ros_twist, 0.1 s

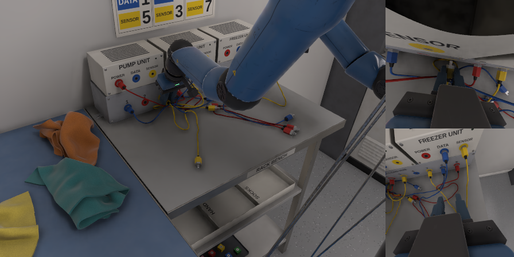R 543 -223 186, 53 0 -85, -1 -100 -1, 29. L 668 121 51, 42 0 -91, -1 -100 0, 18. Base. Camera -162 613 629, 65 -48 -59, -58 -82 2

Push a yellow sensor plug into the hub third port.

right_twist: {linear: {x: 0.000, y: 0.000, z: 0.000}, angular: {x: 0.00, y: 0.00, z: 0.00}}
right_gripper: {position: 0.029}
left_twist: {linear: {x: 0.038, y: -0.006, z: 0.005}, angular: {x: 0.02, y: -0.04, z: 0.00}}
left_gripper: {position: 0.000}
cmd_vel: {linear: {x: 0.000, y: 0.000}, angular: {z: 0.00}}
